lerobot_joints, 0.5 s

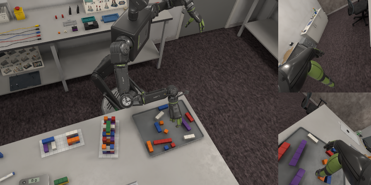R joints 31 38 -39 102 12 -96 80, 503 -301 109, -1 0 -100, 68 -73 -1, 84, tips 15 -3 124, 24 96 125, 6 96 125, -10 40 66, -21 39 60. L joints 20 71 13 134 73 -98 38, 369 344 366, 0 0 -100, -100 0 0, 96, tips 15 12 123, 21 -106 124, 4 -106 125, -13 -107 122, -28 -104 102. Torso joints 445. Base. Camera 542 -1142 1469, -21 55 -81, 90 42 6
{"right_j1.pos": 31.0, "right_j2.pos": 38.4, "right_j3.pos": -39.4, "right_j4.pos": 101.7, "right_j5.pos": 12.0, "right_j6.pos": -96.4, "right_j7.pos": 79.6, "right_grip.pos": 88, "right_thumb_x.pos": 15.5, "right_thumb_y.pos": -2.9, "right_thumb_z.pos": 124.3, "right_index_x.pos": 23.8, "right_index_y.pos": 96.3, "right_index_z.pos": 125.4, "right_middle_x.pos": 6.2, "right_middle_y.pos": 96.1, "right_middle_z.pos": 125.3, "right_ring_x.pos": -10.1, "right_ring_y.pos": 39.9, "right_ring_z.pos": 66.4, "right_little_x.pos": -21.1, "right_little_y.pos": 39.1, "right_little_z.pos": 59.8, "left_j1.pos": 19.5, "left_j2.pos": 71.5, "left_j3.pos": 12.5, "left_j4.pos": 133.7, "left_j5.pos": 73.2, "left_j6.pos": -98.0, "left_j7.pos": 37.7, "left_grip.pos": 100, "left_thumb_x.pos": 15.0, "left_thumb_y.pos": 12.0, "left_thumb_z.pos": 123.1, "left_index_x.pos": 21.1, "left_index_y.pos": -105.6, "left_index_z.pos": 124.2, "left_middle_x.pos": 4.0, "left_middle_y.pos": -106.2, "left_middle_z.pos": 125.3, "left_ring_x.pos": -12.6, "left_ring_y.pos": -106.9, "left_ring_z.pos": 121.5, "left_little_x.pos": -28.2, "left_little_y.pos": -104.4, "left_little_z.pos": 102.2, "t1.pos": 445.0, "forward.pos": 0.0, "left.pos": 0.0, "turn_left.pos": 0.0}

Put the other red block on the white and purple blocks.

{"right_j1.pos": 40.2, "right_j2.pos": 20.1, "right_j3.pos": -47.6, "right_j4.pos": 79.0, "right_j5.pos": 5.6, "right_j6.pos": -85.3, "right_j7.pos": 74.1, "right_grip.pos": 87, "right_thumb_x.pos": 15.5, "right_thumb_y.pos": -2.7, "right_thumb_z.pos": 124.3, "right_index_x.pos": 23.8, "right_index_y.pos": 95.9, "right_index_z.pos": 125.4, "right_middle_x.pos": 6.2, "right_middle_y.pos": 96.7, "right_middle_z.pos": 125.3, "right_ring_x.pos": -10.1, "right_ring_y.pos": 39.9, "right_ring_z.pos": 66.5, "right_little_x.pos": -20.8, "right_little_y.pos": 39.1, "right_little_z.pos": 59.8, "left_j1.pos": 19.4, "left_j2.pos": 71.4, "left_j3.pos": 12.7, "left_j4.pos": 133.8, "left_j5.pos": 73.3, "left_j6.pos": -98.1, "left_j7.pos": 37.7, "left_grip.pos": 100, "left_thumb_x.pos": 15.0, "left_thumb_y.pos": 12.0, "left_thumb_z.pos": 123.1, "left_index_x.pos": 21.1, "left_index_y.pos": -105.6, "left_index_z.pos": 124.2, "left_middle_x.pos": 4.0, "left_middle_y.pos": -106.2, "left_middle_z.pos": 125.3, "left_ring_x.pos": -12.6, "left_ring_y.pos": -106.9, "left_ring_z.pos": 121.5, "left_little_x.pos": -28.2, "left_little_y.pos": -104.4, "left_little_z.pos": 102.2, "t1.pos": 445.0, "forward.pos": -0.1, "left.pos": 0.0, "turn_left.pos": 0.0}
